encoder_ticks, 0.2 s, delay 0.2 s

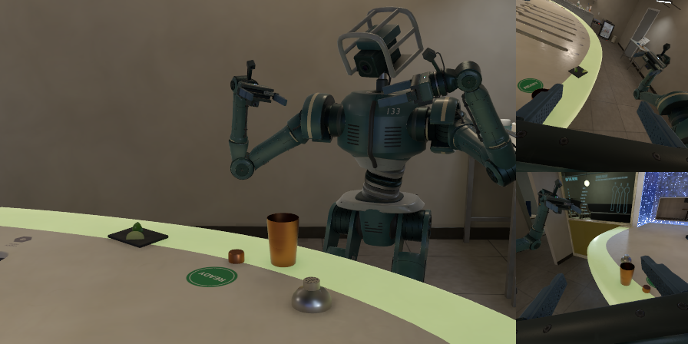R joints 17 51 56 133 -62 87 -12, 294 -295 1303, 64 75 -15, 77 -61 20, 110. L joints 70 37 -20 99 -65 81 -11, 447 114 1341, 10 -96 -25, -97 -14 18, 110. Torso joints 435. Base. Camera 2018 495 1516, -88 -42 -23, -43 90 -2
2238,2625,2682,3564,1342,3035,1909,110,2848,2468,1823,3170,1309,2964,1928,110,435,0,0,2048

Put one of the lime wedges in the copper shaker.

2239,2627,2684,3567,1344,3034,1913,110,2847,2470,1826,3173,1311,2964,1929,110,435,82,-53,1942
